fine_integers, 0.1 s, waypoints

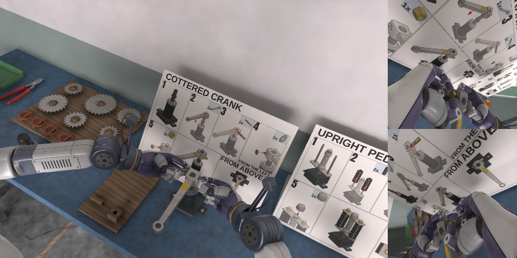R 565 -34 124, -2 100 0, 77 1 -64, 0, tips 18 35 106, 19 55 108, 6 45 62, -10 43 56, -22 42 51. L 564 -4 125, -3 -100 -1, -82 2 58, 7, tips 17 -30 107, 19 -61 108, 7 -45 64, -10 -41 58, -22 -40 52. Base. Camera 109 -196 775, 66 28 -70, 48 -87 10
56455,-3359,12442,-14538,-6947,-6665,0,1819,3514,10615,1930,5505,10819,607,4504,6226,-983,4265,5583,-2192,4175,5121,56422,-383,12515,14345,-7699,7220,736,1713,-3032,10711,1864,-6078,10791,674,-4458,6355,-993,-4069,5756,-2171,-4021,5233,0,0,0

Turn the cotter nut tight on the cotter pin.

56402,-3392,12483,-14557,-6905,-6736,84,1914,3999,10428,1969,4925,10476,606,4467,6308,-1010,4128,5732,-2141,4132,5153,56129,-341,12632,15903,-695,107,508,1716,-3374,10599,1784,-5977,10788,575,-4353,7349,-990,-3999,6523,-2115,-3897,5879,-3,20,9
